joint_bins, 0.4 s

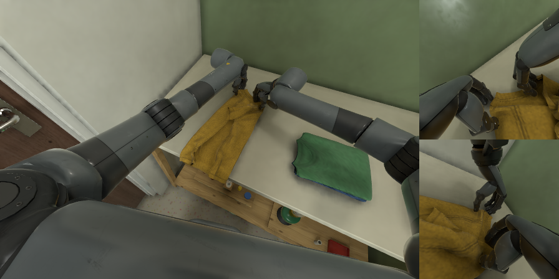R joints 58 45 -70 85 49 -46 39, 690 -100 800, 1 1 -100, 92 39 2, 30, tips 16 23 124, 26 70 125, 6 70 125, -15 70 121. L joints 62 5 -31 39 39 -51 9, 763 -1 799, -3 -13 -99, -92 39 -2, 35, tips 16 -21 123, 26 -73 125, 6 -73 125, -15 -73 121. Torso joints 590. Base. Head 11 57. Camera 117 14 1331, 53 11 -84, 20 -98 0

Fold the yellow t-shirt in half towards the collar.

127 131 128 132 127 128 129 53 128 132 128 128 124 128 128 124 128 128 123 128 128 128 128 127 128 128 128 66 128 124 127 127 133 128 128 133 128 128 132 128 128 128 128 128 128 128
